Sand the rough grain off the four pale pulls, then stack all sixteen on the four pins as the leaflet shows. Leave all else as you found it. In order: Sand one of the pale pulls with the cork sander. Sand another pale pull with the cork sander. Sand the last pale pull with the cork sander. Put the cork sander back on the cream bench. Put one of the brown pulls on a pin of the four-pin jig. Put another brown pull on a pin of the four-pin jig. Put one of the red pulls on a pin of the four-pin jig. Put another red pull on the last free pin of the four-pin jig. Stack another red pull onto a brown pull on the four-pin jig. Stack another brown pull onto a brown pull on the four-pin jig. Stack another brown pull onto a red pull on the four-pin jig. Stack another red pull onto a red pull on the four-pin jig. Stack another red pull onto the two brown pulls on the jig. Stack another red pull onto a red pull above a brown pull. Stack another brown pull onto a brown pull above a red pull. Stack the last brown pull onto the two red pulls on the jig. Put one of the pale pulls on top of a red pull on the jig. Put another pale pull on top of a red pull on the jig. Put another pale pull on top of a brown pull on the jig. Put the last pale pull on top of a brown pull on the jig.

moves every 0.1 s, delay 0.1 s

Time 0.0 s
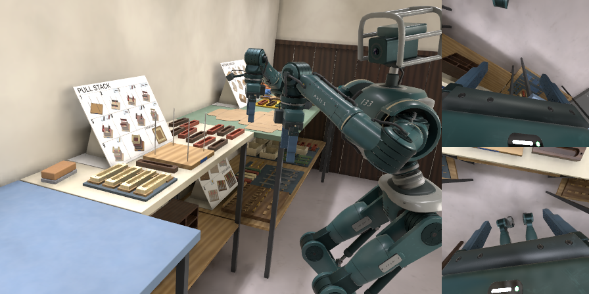C518 R526584596500600500501500600110e562560654 L546584501499600500499500400110e593563452

hold
R500498500 L500498500
R500492500e500492500 L500492500e500492500
R500484500e500484500 L500484500e500484500
R500477500e500478500 L500477500e500478500
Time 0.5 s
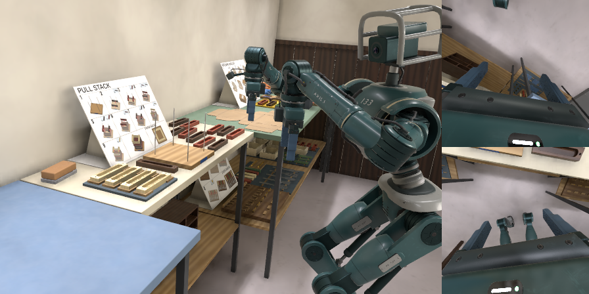C518 R526582596501600500501500600110e562559654 L546582500499600500499500400110e593562452

R500473500e500475499 L500473500e499476501
R500475500e500476499 L500475500e499477501
R500478500e500479500 L500478500e499480501
R500481500e500481500 L500481500e500480500
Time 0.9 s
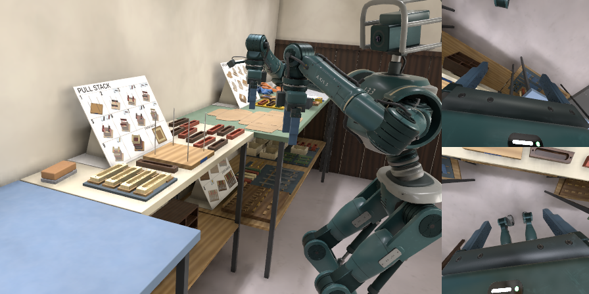C518 R526571596500600500501500600110e562549654 L546572501499600500499500400110e592552452

R500481500e500480500 L500481500e500480500
R500481500e500481500 L500481500e500481500
R500481500e500481500 L500481500e500481500
R500482500e500482500 L500482500e500481500
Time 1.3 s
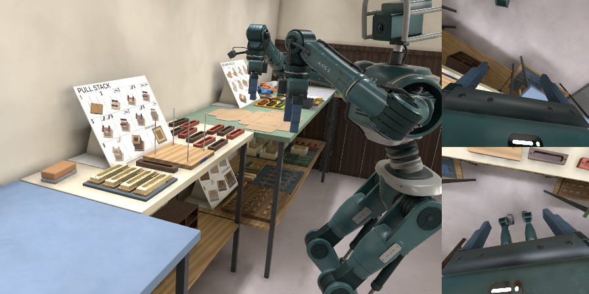C518 R526563596500600500501500600110e562541654 L546563501499600500499500400110e592544452

R500483500e500482500 L500483500e500482500
R500486500e500484501 L500486500e501484499
R500492500e500489502 L500492500e502488499
hold
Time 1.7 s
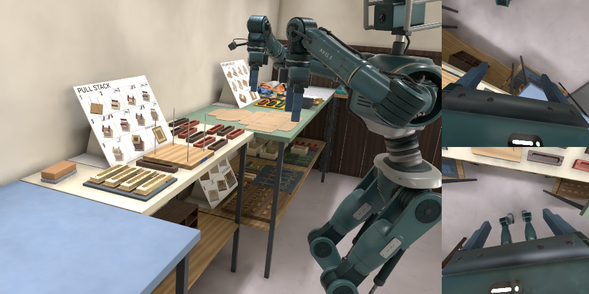C518 R526557596500600500501500600110e562533654 L546557501499600500499500400110e592536452

hold
hold
hold
hold
B503502498
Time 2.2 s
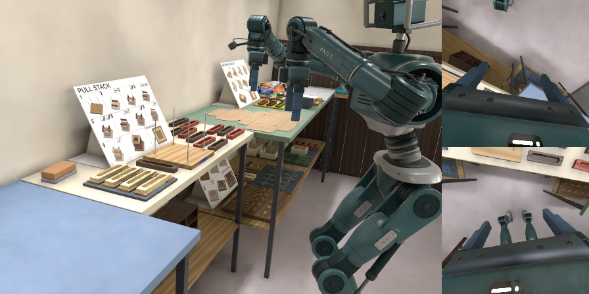C518 R526557596500600500501500600110e562532654 L546557501499600500499500400110e593535452

B508506493
B515511487
B522515481
B529520475
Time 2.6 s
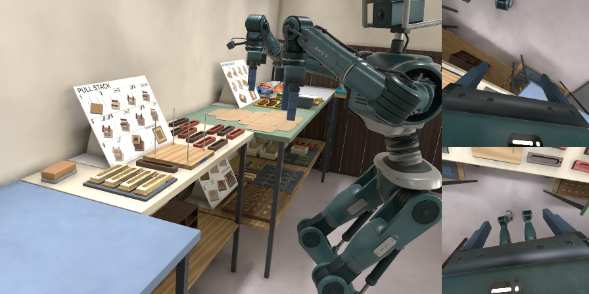C518 R524556596500600500503500600110e560532654 L542557500499600500497500400110e588535451

B534524470
B539527466
B545530462
B549533459
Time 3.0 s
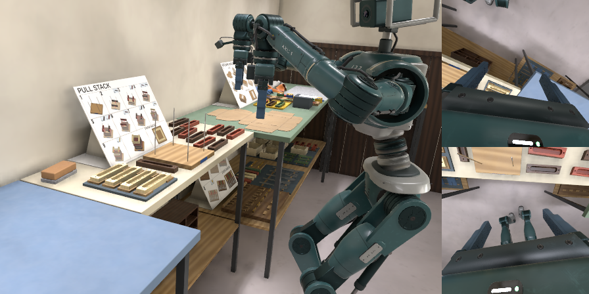C518 R512556597500600500512500599110e553532651 L522557500499600500489500401110e564535447

B551535457
B553535455
B554536454
B555536453
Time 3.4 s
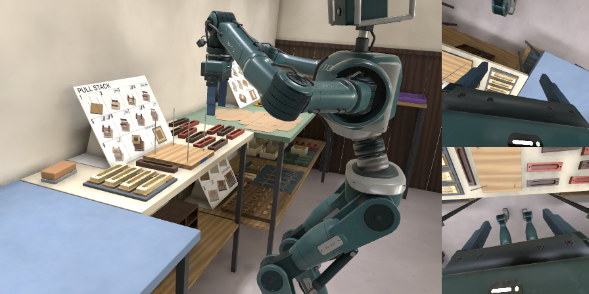C518 R494557600500600500524500597110e542532649 L492557503499600500477500403110e527535445

B554536454
B552534456
B549533458
B545530461
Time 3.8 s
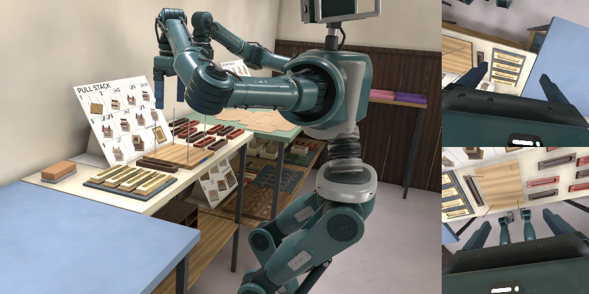C518 R476557607500600500537500593110e529532649 L460557510499600500464500407110e487535448

B541528465
B535524470
B530521474
B524517479
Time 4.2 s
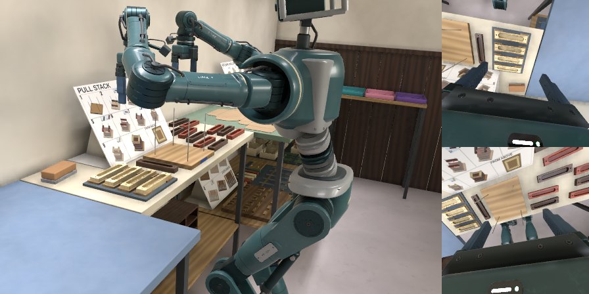C518 R462557613500600500546500589110e520532649 L436557519500600500454500411110e457535455

B517512485
B510507491
hold
hold
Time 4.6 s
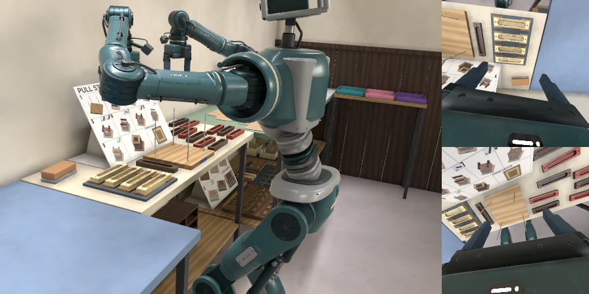C518 R456557617500600500550500586110e516532650 L426557524500600500450500413110e443535458

hold
hold
hold
R510502504500502500500e510498508 L494506501500506500460e500499498
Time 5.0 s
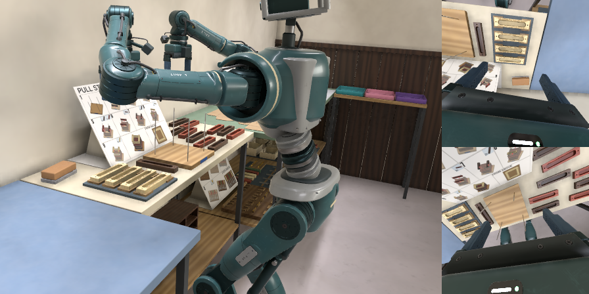C518 R456557617500600500550500586110e516532650 L426557524499600500450500413110e443535458

R521504508500503500500e520494517 L487513502500512500460e502497497
R530506513500505500500e531491523 L482519503500516500460e501495498
R536507515500506500500e538488525 L478524503500518500500e500500501
R541508516500507500500e546485525 L474527503500519500500e496506504
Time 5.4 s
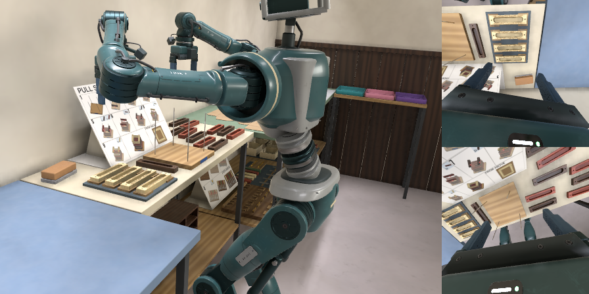C518 R464558620500600500554500584110e523530656 L422561525500600500438500421088e444534458

R545508517500508500500e551483523 L472530504500520500500e496509507
R548509519500508500500e555488521 L470532505500520501500
R550510521500508500500e554500518 L468533505500520501500
R551510521500509499500e554507515 L467533505500520500500
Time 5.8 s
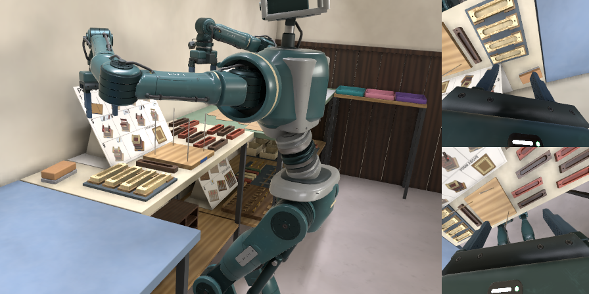C518 R482562627500600500563500578110e544524666 L410574526500600500418500442066e442537461

R552510521500509499500 L467534506500520500500
R551510521500509499500 L467535506500520501500
R550510520500508499500 L468535505501520501500
R547509519500508499500 L468533505501520501500
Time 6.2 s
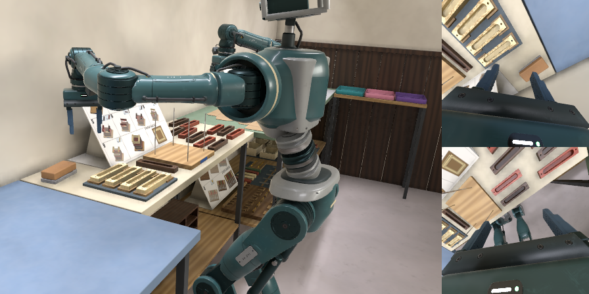C518 R504566635500600500572500569110e567528671 L396588528500600500405500468066e439541467

R544508518500508500500 L469532505500520501500
R539508517500507500500 L472531505500520501500
R534507515500506499500 L474529504500520501500
R526505510500504499500 L477526504500519501500
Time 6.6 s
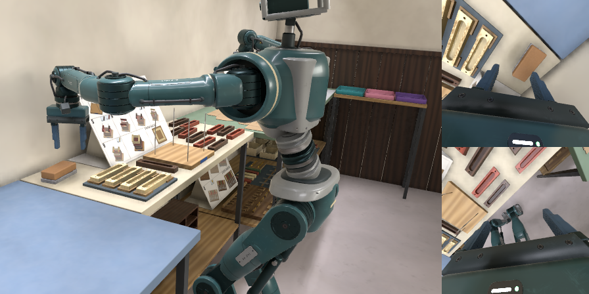C518 R522570643499600499579501561110e590535669 L384601530500600500400500496066e436546477

R517503506501503499500 L481522504500517501500
R509502504 L487516503500514500500
L493510502500510500500
L497505501
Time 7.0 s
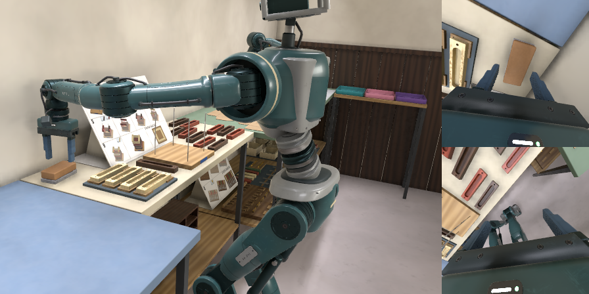C518 R530571646500600500582500557110e599537666 L376611531500600500402500521066e435550486

hold
hold
hold
L499503499
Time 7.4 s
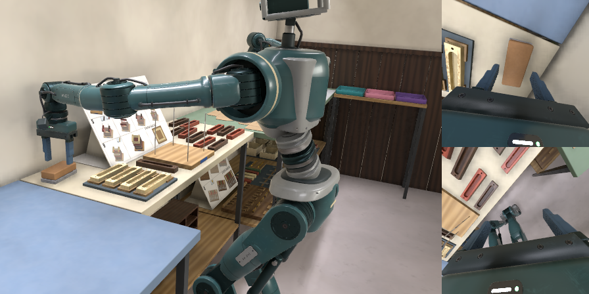C518 R530571646500600500582500557110e599537666 L375612532500600500403500525066e435551487

L498508498
L499518498
L500524499
L500520500
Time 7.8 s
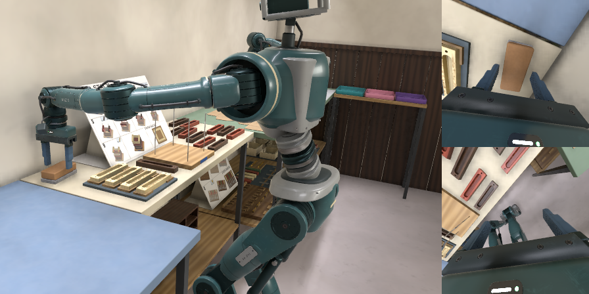C518 R530571646500600500582500557110e599537666 L375617531500600500403500525066e435553487

L499510500501500500470
L500503500
L500502500
hold
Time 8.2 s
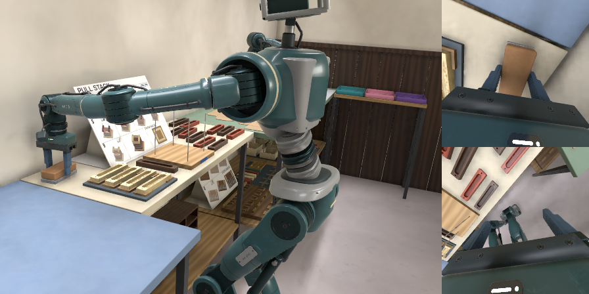C518 R530571646500600500582500557110e599537666 L374621531500600501403500525050e436555488

L500500500
L500492500
L500481500
L500472500
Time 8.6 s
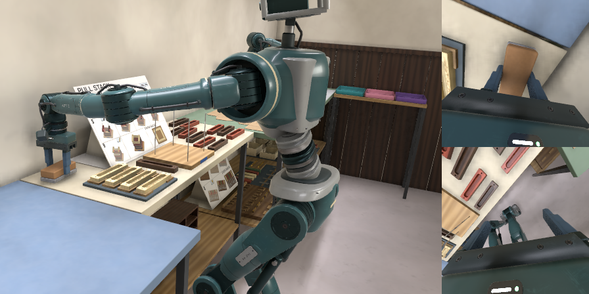C518 R530571646500600500582500557110e599537666 L374619531500600501403500525049e436555488

L500470500
L500477500
L500485500
hold
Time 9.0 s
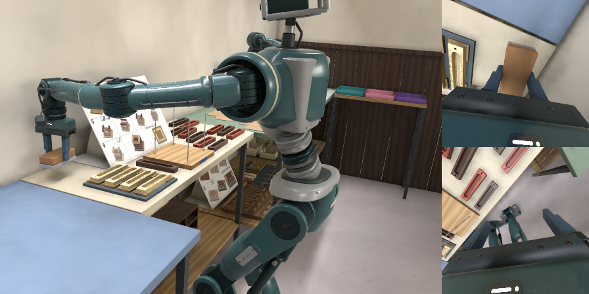C518 R530571646500600500582500557110e599537666 L374609531500600501403499525049e435550486

L500498500
hold
hold
L512499502500501500500
L524499504500502500500
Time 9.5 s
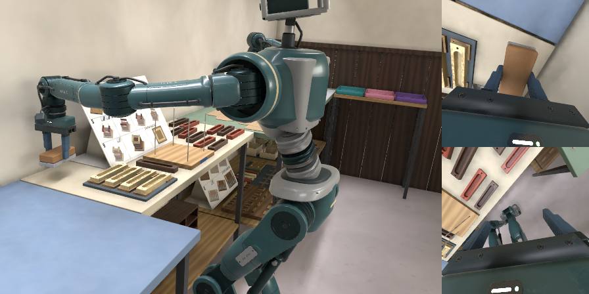C518 R530571646500600500582500557110e599537666 L374608531500600501403500525049e435550486

L535499505500503500500e504498474
L541499506500503500500e505497474
L546499507500504500500
L547500509500504499500
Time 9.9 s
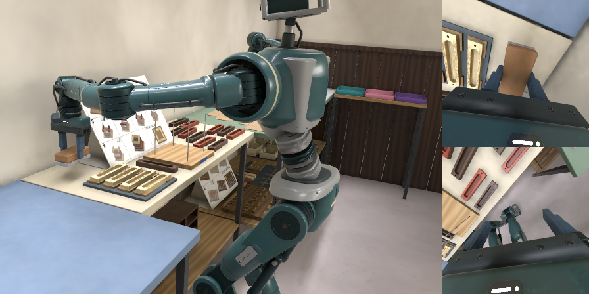C518 R530571646500600500582500557110e599537666 L387607533499600501404499529049e437549476

L546501511500504499500
L543501512500504499500
L538502512500504499500
L531502511500503499500
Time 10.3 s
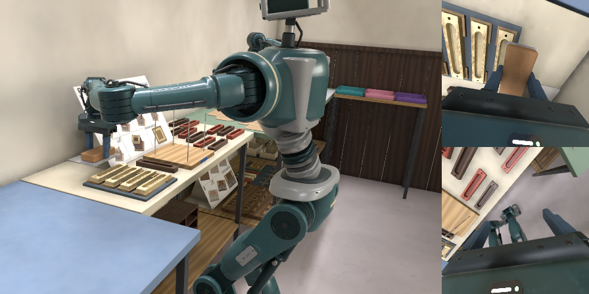C518 R530571646500600500582500557110e599537666 L406607537499600501406498534049e439550469

L519503508500502499500
L509502505500502500500
L503501502
hold
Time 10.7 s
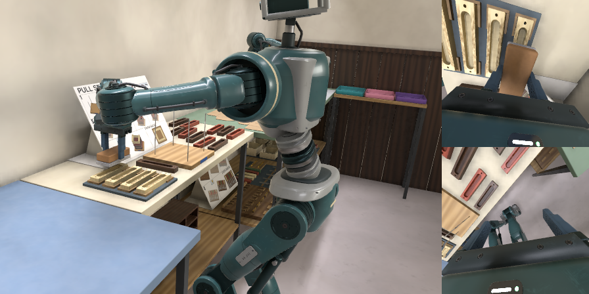C518 R530571646500600500582500557110e599537666 L415608541499600501407499538049e439551469

hold
hold
L503507508
L507514515
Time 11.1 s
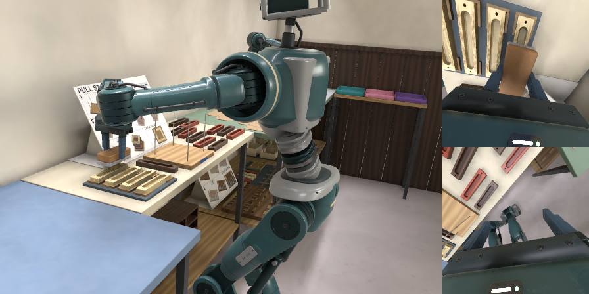C518 R530571646500600500582500557110e599537666 L415609541499600501408499538049e439551469

L507516516
L505512511e497502511
L502508505
L499505499
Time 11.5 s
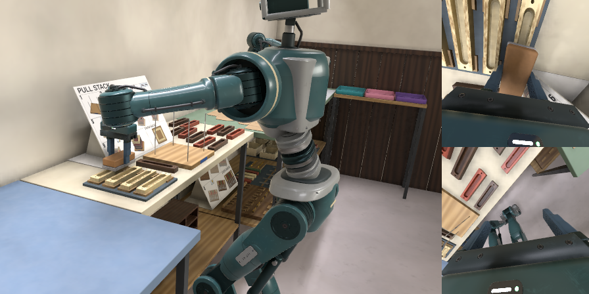C518 R530571646500600500582500557110e599537666 L418614547499600501408499538049e438553474

L493505482
L485505463
L481505452
L481505451
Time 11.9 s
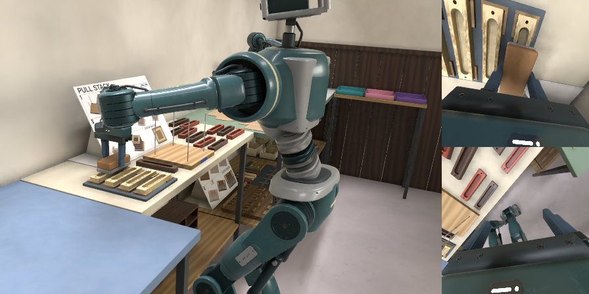C518 R530571646500600500582500557110e599537666 L414614538499600501408499538049e439553469

L481505452
L483505458
L497505492
L512505528e491503518
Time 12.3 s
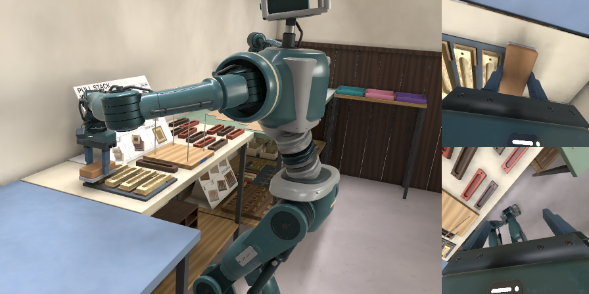C518 R530571646500600500582500557110e599537666 L407614522499600501408499538049e445551457

L522505552499500500500e484506535
L524505556e484507541
L525505555e486508543
L522505547e490508538
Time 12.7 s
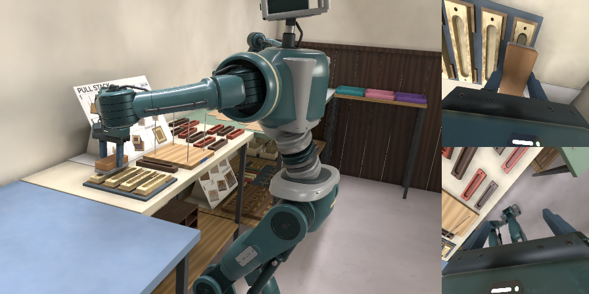C518 R530571646500600500582500557110e599537666 L415614541499600501407499538049e440552468

L506505512e498503509
L489505471e506498478
L478505446e512495459
L477505441e515495458
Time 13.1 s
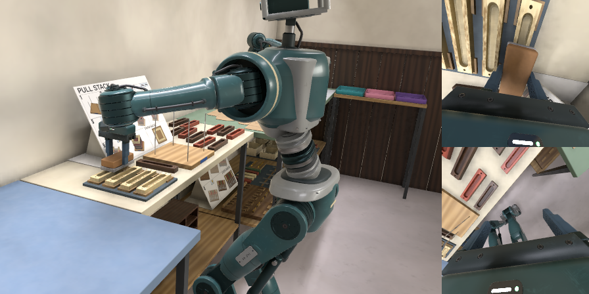C518 R530571646500600500582500557110e599537666 L416615542499600501407499538049e438553473

L477505442e516493462
L480505449e515496469
L495505485e504499492
L512505527
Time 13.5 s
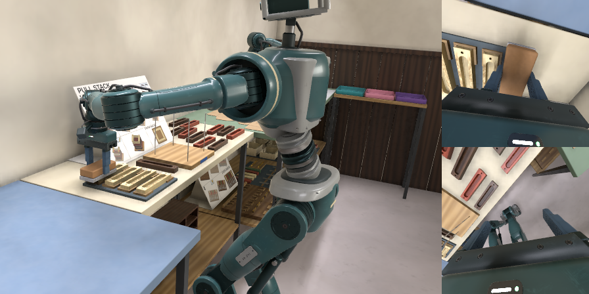C518 R530571646500600500582500557110e599537666 L407615522499600501407499537049e444550457

L522504552
L524504556
L524504554
L521504548
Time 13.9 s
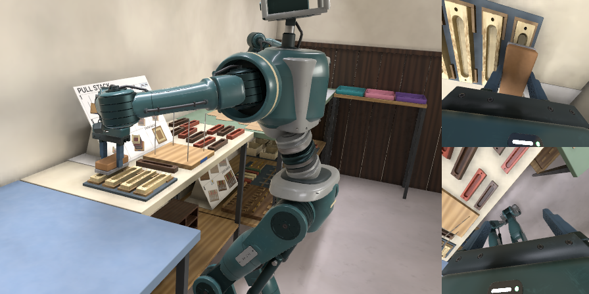C518 R530571646500600500582500557110e599537666 L415615541499600501407499538049e440552468

L506504512
L489504471
L478505446e512494459
L476505441e515491457
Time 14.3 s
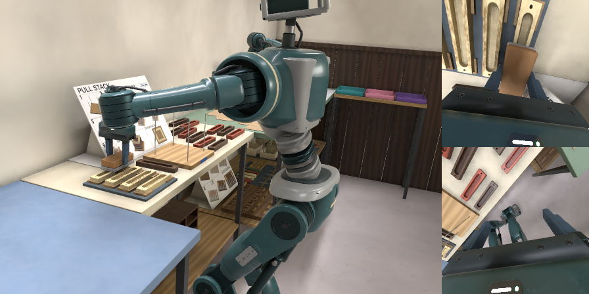C518 R530571646500600500582500557110e599537666 L416615542499600501407499538049e438554473

L477505443
L480505448
L495504485
L511504526
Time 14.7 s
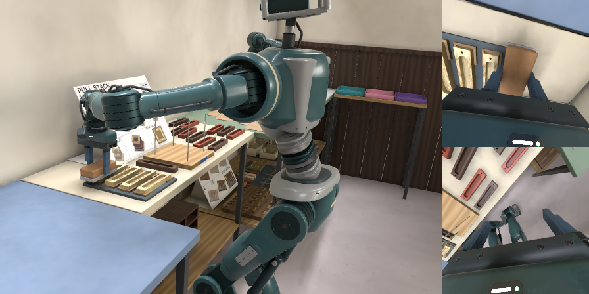C518 R530571646500600500582500557110e599537666 L407615522499600501407499537049e444551458

L522504552
L524504556
L524504554e486506542
L521504549e489504539
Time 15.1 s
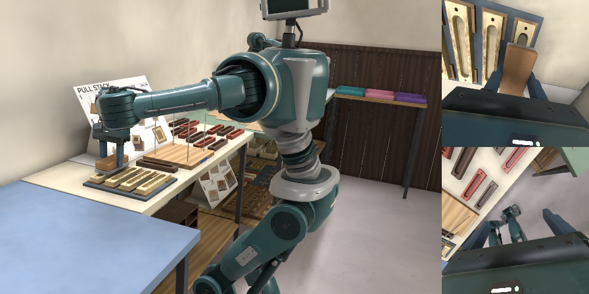C518 R530571646500600500582500557110e599537666 L415615541499600500407499538049e440553468

L507504515e497501512
L492504478
L482504455
L481504452
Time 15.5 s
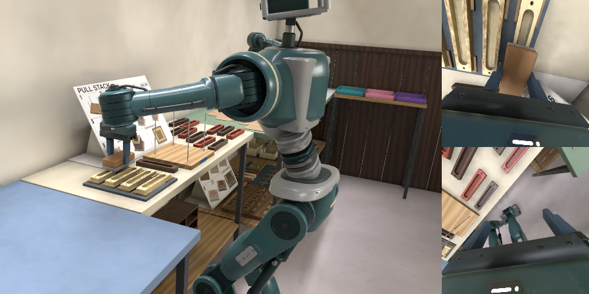C518 R530571646500600500582500557110e599537666 L416615544499600500407499538049e438553474

L481504452
L482504455
L488504469
hold
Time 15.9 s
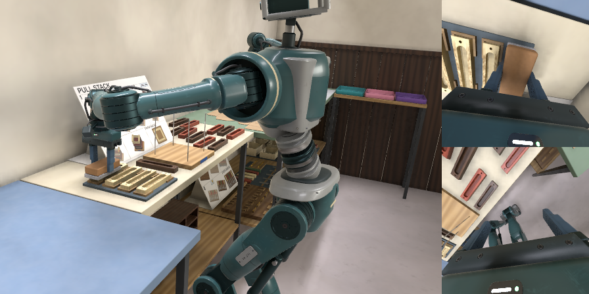C518 R530571646500600500582500557110e599537666 L409615526499600500407499538049e443552460

L499504496
hold
L501504500
L507504516
L515503534e489503524
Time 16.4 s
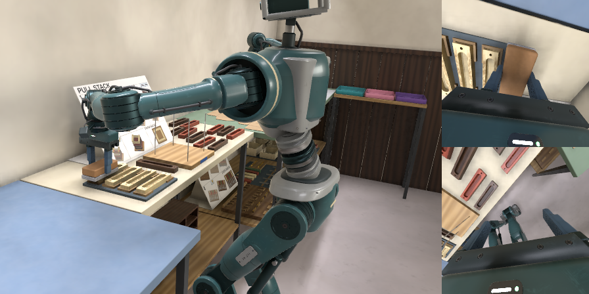C518 R530571646500600500582500557110e599537666 L409615525499600500407499538049e444551459

L520503545e487504531
L520503546e488505533
L520503546
L517503540
